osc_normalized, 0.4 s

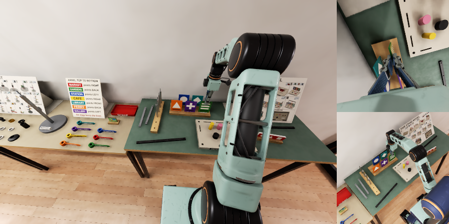R 596 -82 121, 0 0 -100, -100 4 0, 4. Base. Camera 1 140 618, 70 4 -72, 6 -100 0

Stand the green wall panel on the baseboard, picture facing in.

[-0.007, 0.006, 0.108, 0.000, 0.000, 0.000, 0.99, 0.000, 0.000, 0.000]
